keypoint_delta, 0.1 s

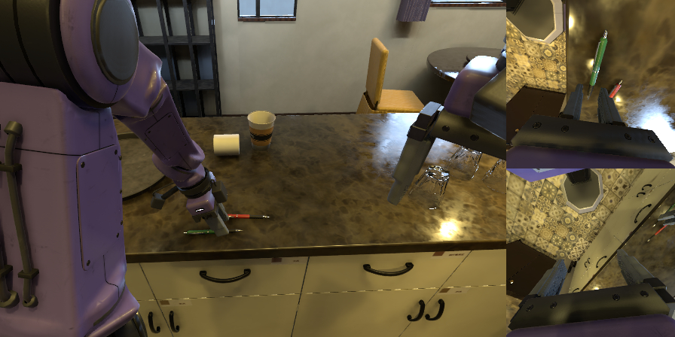R 183 183 162, 0 100 0, -74 0 68, 94. L -74 499 416, 31 95 2, -6 0 100, 30. Camera 533, 0 63 78, 100 0 0

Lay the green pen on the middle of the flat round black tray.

R500500500 L490502499499500500499500500
